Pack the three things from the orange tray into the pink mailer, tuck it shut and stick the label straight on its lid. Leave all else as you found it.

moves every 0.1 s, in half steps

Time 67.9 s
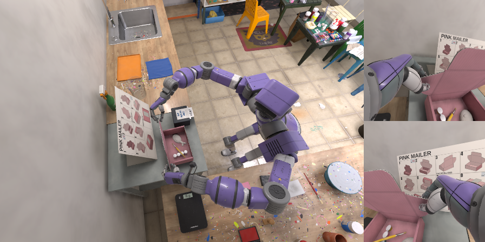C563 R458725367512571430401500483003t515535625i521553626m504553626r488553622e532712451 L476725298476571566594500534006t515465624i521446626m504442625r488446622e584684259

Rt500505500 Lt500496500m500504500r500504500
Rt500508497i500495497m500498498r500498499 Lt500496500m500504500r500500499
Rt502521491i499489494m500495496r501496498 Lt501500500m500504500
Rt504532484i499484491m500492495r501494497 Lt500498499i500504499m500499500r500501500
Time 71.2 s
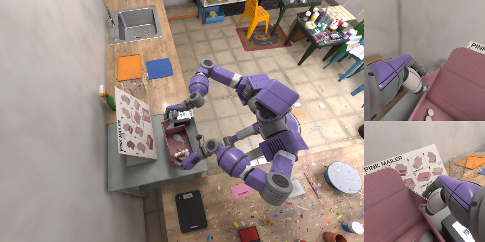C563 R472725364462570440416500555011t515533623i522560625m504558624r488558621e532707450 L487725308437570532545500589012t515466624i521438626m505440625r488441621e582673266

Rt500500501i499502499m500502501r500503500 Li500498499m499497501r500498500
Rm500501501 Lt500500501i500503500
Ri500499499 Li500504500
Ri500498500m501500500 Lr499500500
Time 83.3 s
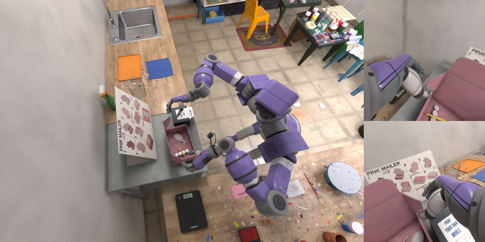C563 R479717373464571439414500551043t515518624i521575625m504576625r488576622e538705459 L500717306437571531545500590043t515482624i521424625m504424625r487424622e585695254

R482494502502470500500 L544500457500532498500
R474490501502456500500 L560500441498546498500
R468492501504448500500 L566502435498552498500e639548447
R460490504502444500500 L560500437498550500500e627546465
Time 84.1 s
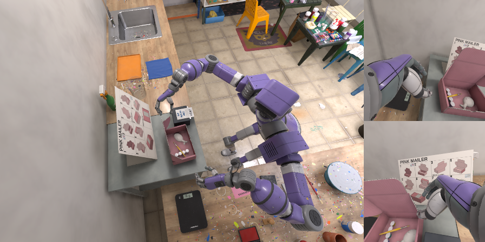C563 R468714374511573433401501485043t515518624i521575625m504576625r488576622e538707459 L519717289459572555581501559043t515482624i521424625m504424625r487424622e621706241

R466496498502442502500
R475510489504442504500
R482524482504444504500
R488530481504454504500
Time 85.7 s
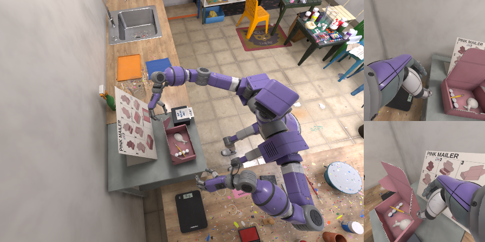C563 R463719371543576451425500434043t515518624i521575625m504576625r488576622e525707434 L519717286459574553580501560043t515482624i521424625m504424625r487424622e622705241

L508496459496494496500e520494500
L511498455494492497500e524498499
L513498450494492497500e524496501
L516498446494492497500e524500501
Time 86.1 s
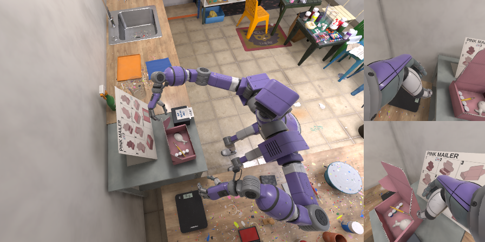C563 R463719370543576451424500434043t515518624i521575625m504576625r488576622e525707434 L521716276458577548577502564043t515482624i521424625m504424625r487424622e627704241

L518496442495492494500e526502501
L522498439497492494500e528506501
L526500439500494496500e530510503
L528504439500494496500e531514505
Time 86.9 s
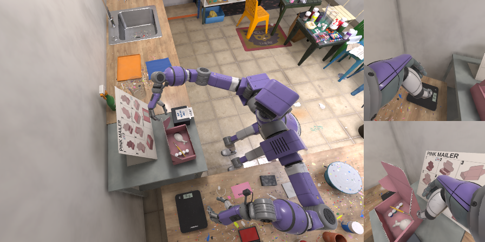C563 R463719371543576451424500434043t515518624i521575625m504576625r488576622e525707434 L532718252459580545571497570043t515482624i521424625m504424625r487424622e638710241

L524520461508504497500e516524502
Re502494504 L519522470510506497500
L514524478510510499500
L506524485510514499500
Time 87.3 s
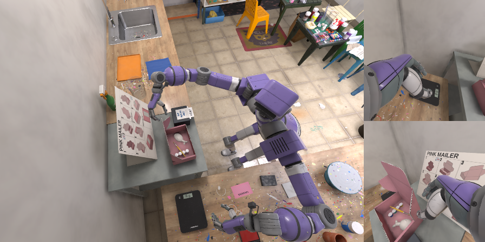C563 R463719370543576451424500434043t515518624i521575625m504576625r488576622e525707435 L536722246463577552574491566043t515482624i521424625m504424625r487424622e641714242

L501524494510516501500
L494522505510518501500
L489520513508522501500
L482516520508524503500e484484498
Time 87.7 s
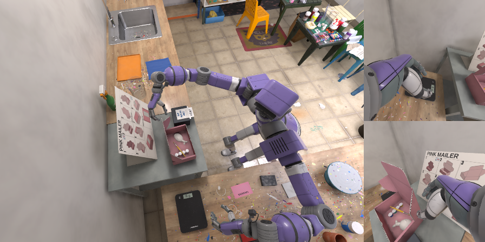C563 R463719370543576451424500434043t515518624i521575625m504576625r488576622e525707435 L535727247470573561583487555043t515482624i521424625m504424625r487424622e640714242

L477512527507526505500e477476496
Re500498498 L475508531505528506500e449550495
Re498500498 L472502537503528506500e425594498
Re500502496 L469502546503534506500e401630500
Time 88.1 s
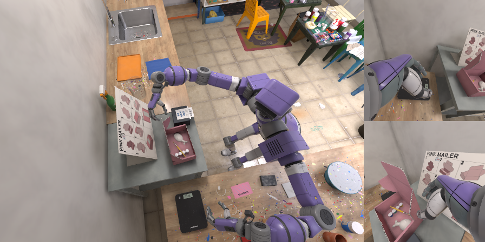C563 R463719371543576451425500434043t515518624i521575625m504576625r488576622e525706435 L532728251478571567590488542043t515482624i521424625m504424625r487424622e636710241

Re500500498 L460498559503542508500e376650507
Re500500498 L457498567503544510500e363666514
Re500500498 L464494560501538512500e370664522
Re500500498 L479486544497526512500e400638523
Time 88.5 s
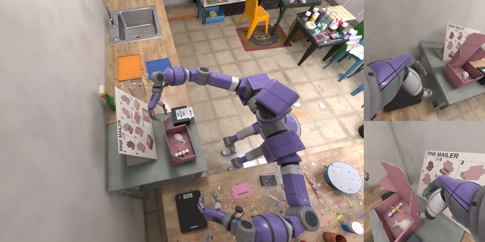C563 R463719370543576451424501434043t515518624i521575625m504576625r488576622e525706434 L524727262496570571598491515043t515482624i521424625m504424625r487424622e621714240

Re500500498 L488482537495518511500e423608518
Re500500498 L488484537495518509500e427598518
Re500500498 L487484533495516509500e430590519
Re500500498 L489486527495514509500e438582519
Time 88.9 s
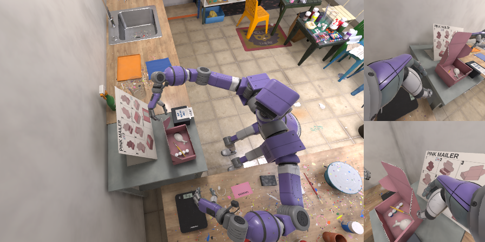C563 R463719370543576451425501434043t515518624i521575625m504576625r488576622e525707434 L521723269504573568600495500043t515482624i521424625m504424625r487424622e613714241

Re500500498 L493486525495514509500e443574516
L494488521495512507500e498468500
L496488519496508504500
L497488510496506504500
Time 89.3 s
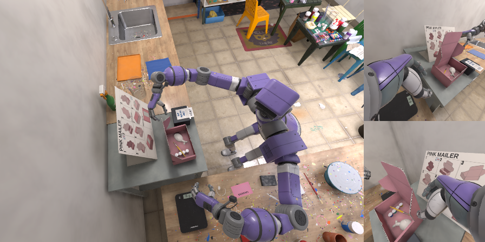C563 R463719370543576451425500434043t515518624i521575625m504576625r488576622e525706435 L519720273506576565600499491043t515482624i521424625m504424625r487424622e610710242

L497496508e443590516
Re500500498 L496496504498504500500e447590516
Le494506501
Le467574512
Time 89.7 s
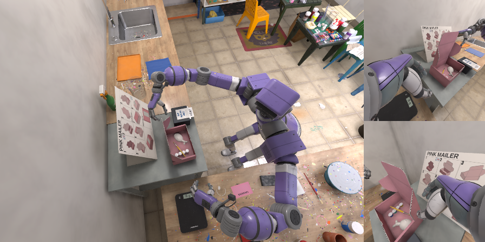C563 R463719370543576451424500434043t515518624i521575625m504576625r488576622e525707435 L519720275509577564599499487043t515482624i521424625m504424625r487424622e606713242

Le471570511
Le459586514
Le459586514
Le459586514
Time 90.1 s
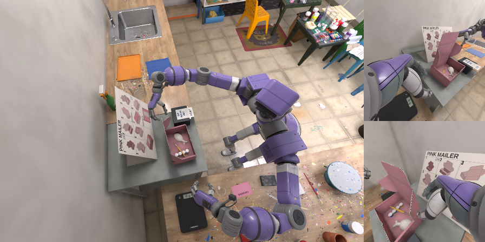C563 R463719370543576451424500434043t515518624i521575625m504576625r488576622e525707434 L519719275508577564599500488043t515482624i521424625m504424625r487424622e608711242

Le459586514
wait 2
L474498517e478488504
L443496536e453476513
L415492553e424466524
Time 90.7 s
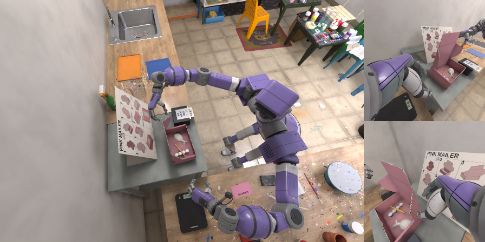C563 R463719370543576451424501434043t515518624i521575625m504576625r488576622e525707434 L514719278508576564599499488043t515482624i521424625m504424625r487424622e603709243

Re502496502 L400490561e411464537
L400496561e408476544
L411502554500500502500e418488545
L431502550
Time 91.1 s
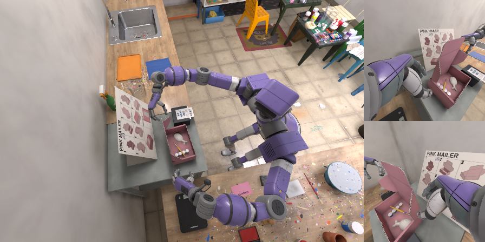C563 R463719371543576451424501434043t515518624i521575625m504576625r488576622e525707435 L494718290509576564599499487043t515482624i521424625m504424625r487424622e585703252

L448502546
R504502500 L462504542
R504504498500502500500 L466506540
R501512488 L471516533
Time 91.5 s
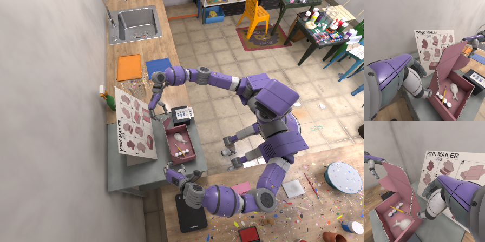C563 R463719370542576451424500435043t515518624i521575625m504576625r488576622e526707435 L485719299508576564599500487043t515482624i521424625m504424625r487424622e577702258

R497522476 L475526529
R499524468 L481524526
R505518469 L489518527
R511510475 L499508528
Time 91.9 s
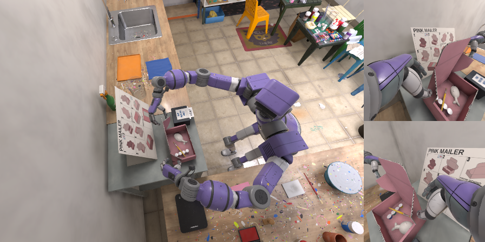C563 R463724365542576451424501435043t515518624i521575625m504576625r488576622e525709434 L481723305508576564599500487043t515482624i521424625m504424625r487424622e573703261

R520506480 L507504527
R522500482 L507502525
R520500480 L505502528
R516498478 L501498530
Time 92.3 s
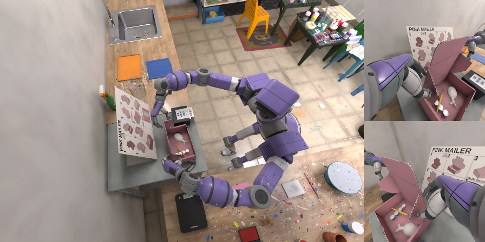C563 R467724361542576451424500435043t514517624i521575625m504576625r488576622e526711436 L482724310508576564599500487043t514482624i521424625m504424625r487424622e573703260

R512498479 L501498528t501500500
R508498485 L500498518
Rt502501501 Lt502499500
hold
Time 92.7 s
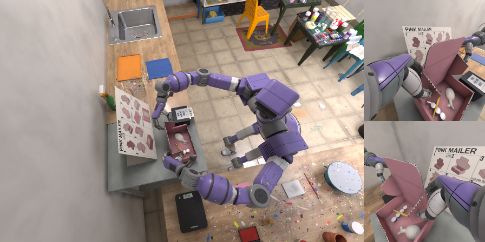C563 R469724358542576451424500435044t514517624i521575625m504576625r488576622e526711436 L482724314508576564599500487044t514483624i521424625m504424625r487424622e573702261

hold
Rt503501500 Lt503499500
hold
R510502501497500508500t503501500 L508502503497500506500t503498500
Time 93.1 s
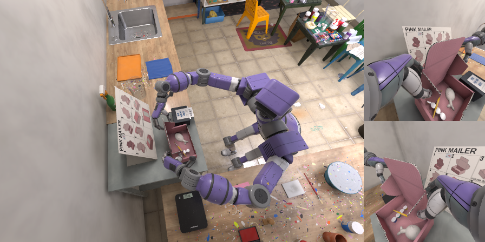C563 R469724358542576451424500435043t515518625i521575625m504576625r488576622e526711436 L482724314508576564599501487044t514483624i521424625m504424625r487424622e573702261

R523504504496500517500 L523506508494500517500t503498500
R531506507493502525500 L531508511493500525500
R531508507491502529500t502501500 L533510511491500529500
R529512507491500531500e530520559 L529512509491500531500
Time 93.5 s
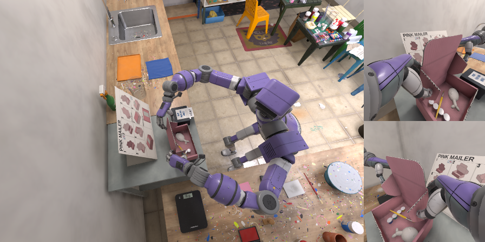C563 R474726359527580447425483436043t516518625i521575625m504576625r488576622e530715446 L488726316493581559597518487043t516482624i521424625m504424625r487424622e580703255

R527514507491500531500e530516553 L527512511491500531500
R527514507489500531500e529518547 L525512509491500531500
R527514507489500531500t500501499 L527512507491500531500
R525516507491500531500 L525516507491500531500e536494482
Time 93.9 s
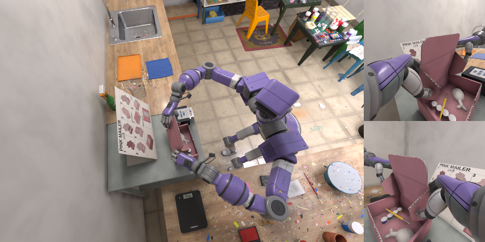C563 R479728360508580441431462438043t516519624i521577625m504576625r488576622e536719457 L492728317475581554591538485043t516482624i521423625m504424625r487424622e589704249

R525520505491500531500 L523520508491500531500t499500500e534500482
R525522505489498531500i500499501 L523524508491502531500i500502500
R523524506489498531500t500500501 L521528506491502531500
R519526506491500531500i501498500 L519528506491500531500i500503500
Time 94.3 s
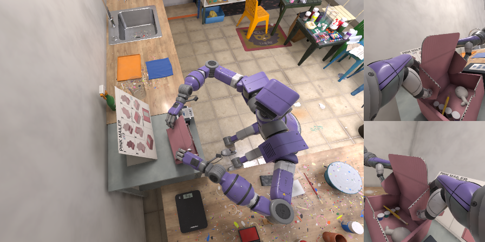C563 R483732361491576436443443441044t516518624i521577626m504576625r488576622e543723465 L496732318457576549580557481044t515482624i521423626m504424625r487424622e595707246

R517526506491500531500i501497500 L517526504491500531500
R515524505491500529500t499500500 L514524503491500529500e519556494
R510522503493500525500i500498500 L510522501493498525500e516534496
R508520503494500519500 L508518501494498521500i500503500e512516497
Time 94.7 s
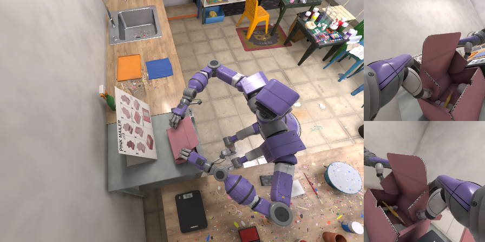C563 R486736362476569432455430445044t514517625i522576626m504576625r488576622e549726469 L499736319443569544568570477044t515482624i521423626m504424625r487424622e600718244

R502512502497500510500i499498499
Rt501502500 L498504500
L496502498500500500500i500503499
hold
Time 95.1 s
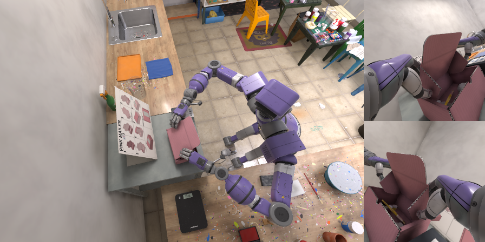C563 R486737363474568431458428445044t515517625i521576625m504576625r488576622e550728470 L499737319441568544565572477044t515483624i521424625m504424625r487424622e600719244

hold
R497502508t501502499 L501502490
R496500519500500498500 L504502481500500498500t500498500
R498500518508498495500 L506502481497502492500
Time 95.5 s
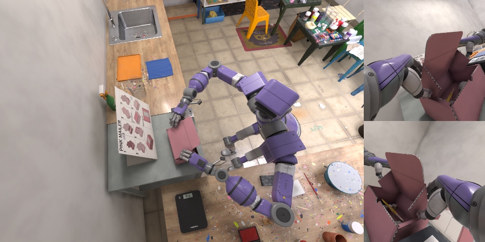C563 R485737365475568431457429445042t515519624i521576625m504576625r488576622e550728470 L500737317442569544566571476042t515482624i521424625m504424625r487424622e602718244

R501502512515496490500 L507502489492504483500i499503500e498428500
R501502506523494486500t500499501e494486499 L506502497489506475500t500501500e487394509
R502504504524492481500e481476488 L504504500489506471500t500501500
R502506502526492479500 L504506500489506469500
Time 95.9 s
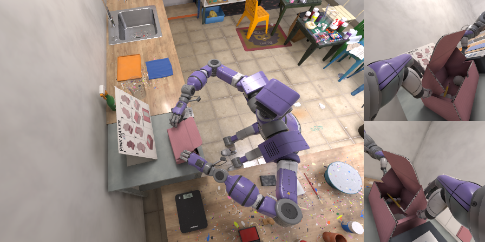C563 R486738366486580442453443433043t515518625i521576625m504576625r488576622e548725469 L501738316456580541576557469043t515482624i520424625m504424625r487424622e600700245

R502506500530490477500i500497500 L504508502488508463500
R502508498533488470500 L500510502487512455500e451324606
R502510498534488464500 L496510500489512451500i501502500e442352621
R502516498528492461500 L498514498495508452500e452424583
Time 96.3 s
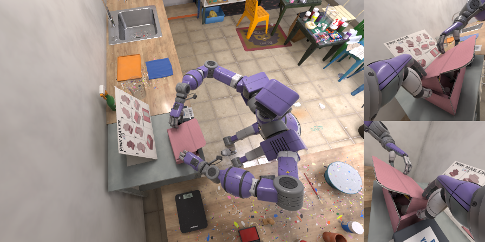C563 R488740367509592461449470419043t515518625i521575625m504576625r488576622e541721462 L503740316486591538586530460042t515482624i521427625m504424625r487424622e591670263

R504518498519496466500 L502518498502504462500e467486532
R504516498508498479500i501500500 L504516498504500477500i500499500e485508506
Ri500502500 Li500498500e494504501
Li500498500m500501500
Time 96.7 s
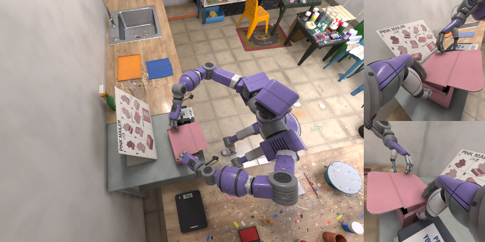C563 R489742367521591466447481417043t515518625i521575625m504576625r488576622e537720458 L504742316499592540590519460043t515482624i521425625m504423625r487424622e587669267

hold
hold
R498478504502500500500t500496499i500504500m499504500r500505500 Lm501501500
R500454504504502502500t500497500i500503500r500503500
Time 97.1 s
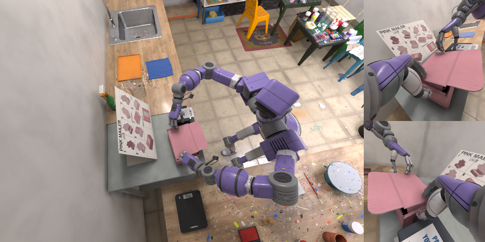C563 R488739367521592466447482417047t515516624i521578625m504578625r488578622e537720458 L504742316498592540590519460043t515482624i521425625m504424625r487424622e587668267

R514446480511512505500t500493500i500507500m500508500r500508500
R533458452519522506500t500498500i500502500m500502500r500502500 Lm500501500
R545470433527530509500t500494500i500506500m501506500r500506500
R549478427529534511500t500498500i500502500m500501500r500502500e470438449
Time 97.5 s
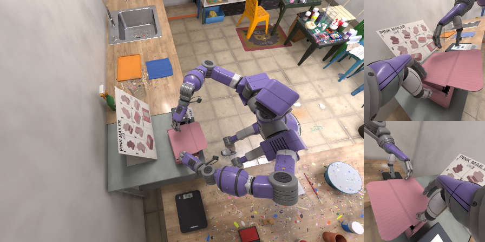C563 R495731358512597478435490425059t515511624i521583625m504584625r488584622e534712454 L504742316498592540590519460043t515482624i521425625m505424625r487424622e587668267

R552480422529536511500t500493500i500507500m500506500r500507500
R552482420529536511500t500498500i500502500m500501500r500502500 Lm499501500
R547484427527532509500t500493500i500506500m500506500r500506500
R536490440523526508500t500489500i500510500m500510500r500510500 L500502498
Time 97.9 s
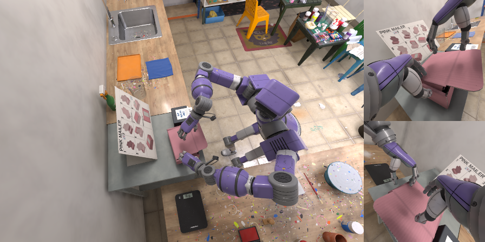C563 R505728344501600496419499441070t515504625i521589625m504589625r488590622e527699436 L504742316498592540590519460043t515482624i521425625m504424625r487424622e587668267

R520494464t500485499i500512500m500515500r500512500 Lm500502500
R507498487504506502500t500486498i500514499m500515500r500512500
Rr500508500
Rr500506499
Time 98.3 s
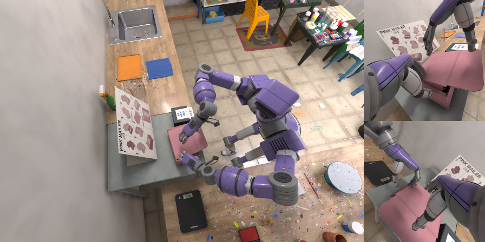C563 R506728341500600499416499445096t515489623i521605624m504606625r488605622e526695429 L503742316498592540590519460042t515482624i521425625m504425625r487424622e587668266

hold
hold
hold
R502522500
R504542502
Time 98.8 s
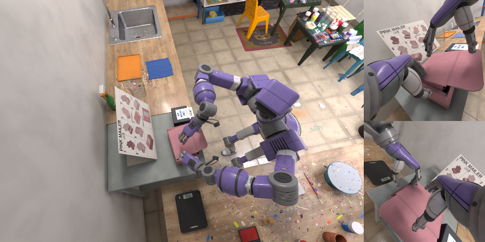C563 R506730341500600499416499445096t515488623i521606624m504606625r488607621e526696429 L504742316498592540590519460043t515482624i521425625m504424625r487424622e587668266

R504550502e497522508
R502544502e498516504 L502498500m499501500
R502540500e498514504 L511474493498496502500e524488496
R504538500 L525448487499488506500t500502500i500498500m500499500r500498500e552472493
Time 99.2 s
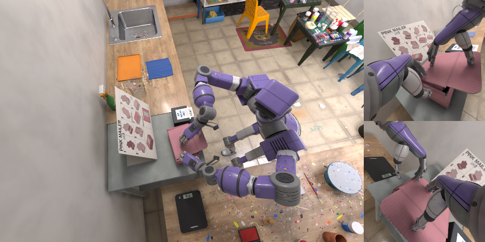C563 R507739341500600499416500445096t515487622i521606624m504606625r488607621e525700430 L505739315496592539590520462042t515482624i521425625m503425625r487424622e589668266

R504534500 L547428489495478515500m500498500
R502534500 L568430495490470521500t500502500i500498500m501497500r500498500
R502526502495500509500 L580434498486464524500t500502500i500498500m500497500r500498500
R504520504488500517500 L584442495484466522500t500502500i500498500r500498500
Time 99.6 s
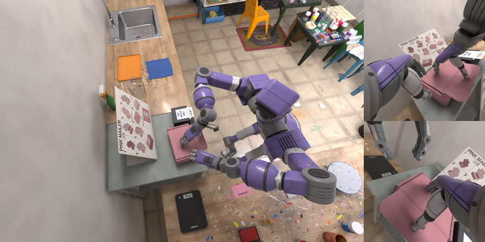C563 R507745341496600497417495445096t515488623i521606624m504606625r488607621e525703431 L518725313475592530593532480048t515484624i521422625m504422625r487421622e610656268

R502520504486500522500 L572456492483474514500t500503500i500497500m500497500r500497500
R502520504486500522500 L551468491487484507500e573464545
R500524502486500522500t501501501 L533478488488490501500t500503500i500497500m500497500r500497500e553482527
R496526502484500522500t501502501 L523484490492494499500m500498500e540492516
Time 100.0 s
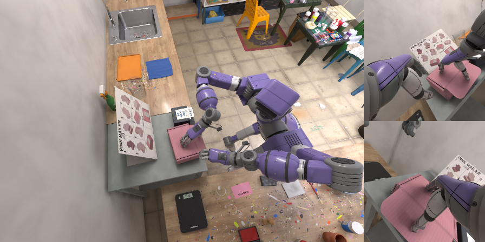C563 R507747341480597487419476447096t515487622i521606624m504607625r488607621e526708435 L528718311467593518593536488054t515488624i521419625m504418625r487418622e627648275

R496526502484500524500 L519488490494496499500t500504500i500497500m500497500r500497500e532494513
R498526504484500524500 L517490490494498499500e527494511
R500520502488500519500t501503501 L515490488494498497500t500504500i500497500m500497500r500497500e525496509
R498518500493500511500t500505501 L513492489494498497500e523498508
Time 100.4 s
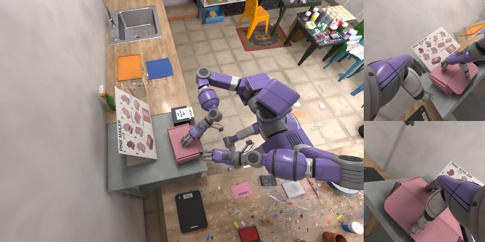C563 R507749341467592478424461449096t515484622i521606624m504607625r488607621e526713439 L532716309468594514593534488061t515492624i521415625m504415625r487415622e633647277

R494514501t500506501 L513492487494498497500t500503500i500496500m500497500r500497500e523500506
Rt500508502 L513494487494500497500e523502504
Rt500507502m500498500 L518490480493500495500t500503500i500497500m500496500r500496500e531526471
Rt500508502 L529484469489502493500i500498500e539562428
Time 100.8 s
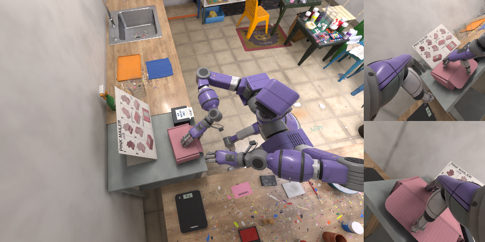C563 R507749341468592478424461449096t516486622i521606624m504607625r488607621e527714439 L536713305470595509594531487068t515494624i521412625m504412625r487411622e638649276

R494506497504500496500 L540478456487506491500
R492498497512500483500t500507502m500498501 L548476441487512491500
R494484497519500472500t500502500 L550484440492520499500
R497476494523502467500m501496501 L541500451501526512500e544642425
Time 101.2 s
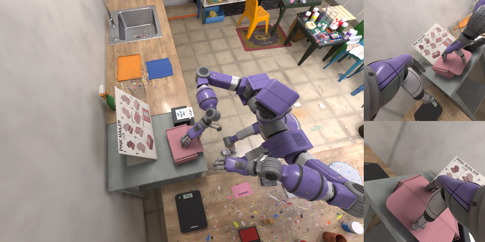C563 R507748341481597487419477446096t516490623i521606624m504609625r488607621e526710437 L546710294472596506593528476070t515495624i521411625m504410625r487410622e649671257

R501464494523500467500 L527516469508526521500e536636444
R502446498516500476500m501495501 L510522485510524523500e525608465
R504428504507500487500t500500501i500498500m500497500r500498500 L498526498512522523500
R509418505500500498500t500499501i500498501e508454499 L486530501516522522500
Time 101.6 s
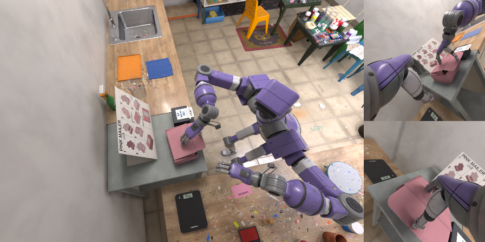C563 R508736341495600496417494445096t515491623i521604624m505603626r488606621e525700432 L547714292459589520581546464070t515495624i521411625m504410625r487410622e655694249

R519420510495500509500t500502501i500495501m499496499r500494500e513454511 L470536505516526520500
R532428517488500519500 L447542510514532519500
R546450521485500526500t500505500i500494500m500496500r500495500 L421544518505538514500
R555488522481500528500t499505501i500498500m500498500r500496500 L398540523495538507500
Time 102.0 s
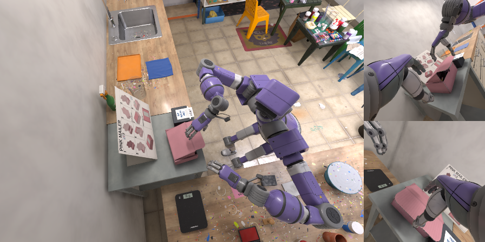C563 R515723344481597487419477446089t516495624i521598625m504599625r488599621e528693437 L535722295456582537565557450070t515495624i521411625m504410625r487410622e642709242

R548520517482500524500t500513502i500494501m500496501 L384536524486536499500e322600487
R527544509488500517500t500501500i500499500m500498500 L370532526478534498500
R508544503495500509500 L365528532470532499500
R500528500 L363530538466528498500
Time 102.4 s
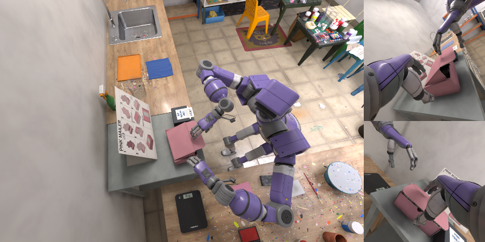C563 R520730346470593480422464449083t515498625i521596625m504597625r488597621e528698440 L509729301466588533550547427070t515495624i521411625m504410625r487410622e604726244

L367534540461524496500
L377544537459520494500e359474579
L392556540459518490500
L399564549459516488500
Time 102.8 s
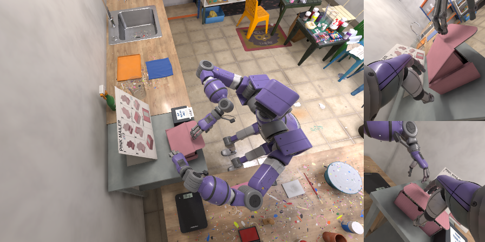C563 R520731346470593480422465449085t515497624i521597625m504597625r488597621e528699440 L484739309476596512539521410070t515495624i521411625m504410625r487410622e573722261

L412562562465512488500
L429552574472508487500
L448540578483504488500
L461526570491502489500
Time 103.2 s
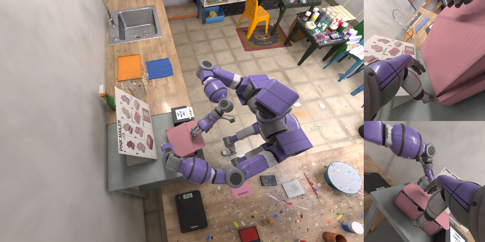C563 R520731346471594480422465448085t515497624i521597625m504597625r488597621e528699440 L472750323487599497534502406070t515495624i521411625m504410625r487410622e554717284

L475514549
L488504523498498498500
hold
hold
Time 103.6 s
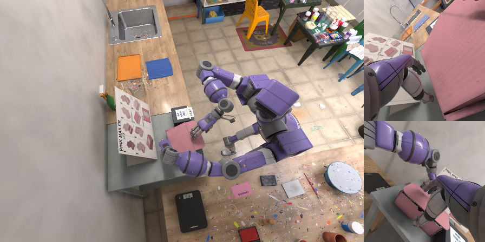C563 R520731346471594480422465448085t515497624i521597625m504597625r488597621e528699440 L469751328489599496534500406070t515495624i521411625m504410625r487410622e551715293

hold
L512500503500498500500
R500502500 L523500506502496500500
R496510498500498498500 L521502504
